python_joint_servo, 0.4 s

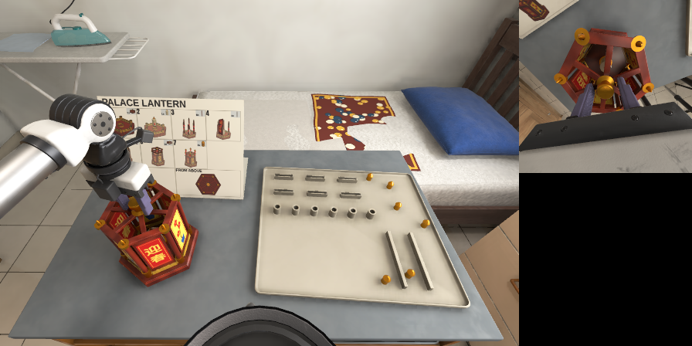R joints -98 97 81 118 80 95 -6, 570 266 197, 0 1 -100, -25 -97 -1, 42. Torso joints 635. Base. Head 0 47. Camera 250 0 646, 68 0 -73, 0 -100 0
arm.servo_j([-1.717, 1.688, 1.408, 2.060, 1.395, 1.661, -0.109])
arm.gripper.move(0.042)
torso.move(0.635)
base.move(0.000, 0.000, 0.000)
head.move(0.001, 0.822)

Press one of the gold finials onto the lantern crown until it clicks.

arm.servo_j([-1.710, 1.742, 1.330, 2.034, 1.313, 1.708, -0.111])
